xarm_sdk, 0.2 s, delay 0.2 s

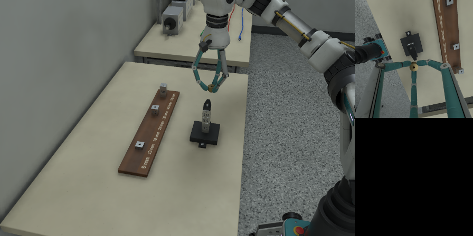R 505 -82 162, 0 0 -100, 69 -72 0, 19, tips 0 -15 199, 13 8 199, -15 9 199. Base. Camera 433 732 667, 17 -77 -61, -98 -22 0
arm.set_servo_cartesian([505.1, -81.6, 161.6, 180.0, 0.1, 43.6])
arm.set_gripper_position(91)
arm.move_thumb(0.0, -14.7, 198.7)
arm.move_index(13.2, 7.8, 198.9)
arm.move_middle(-14.7, 8.9, 199.2)
base.move(0.0, 0.0, 0.0)

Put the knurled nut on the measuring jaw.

arm.set_servo_cartesian([510.4, -35.4, 157.3, 180.4, -0.1, 57.6])
arm.set_gripper_position(18)
arm.move_thumb(0.0, -5.0, 195.6)
arm.move_index(1.0, 1.5, 194.7)
arm.move_middle(0.0, 0.7, 193.3)
base.move(-0.1, 0.0, 0.0)
